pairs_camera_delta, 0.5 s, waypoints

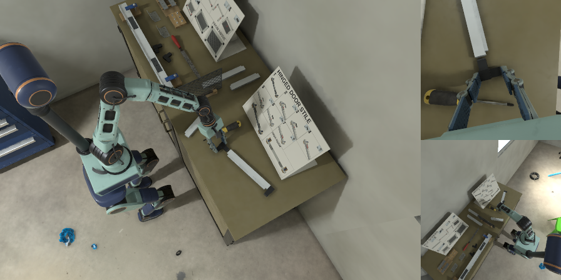R 42 22 1421, 27 57 78, -70 67 -25, 50. Base. Camera 1355, -1 -37 -93

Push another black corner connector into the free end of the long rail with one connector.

position x=+5 y=+5 z=-1 grip=-10 | base forward=+0 left=+0 turn_left=+0.0
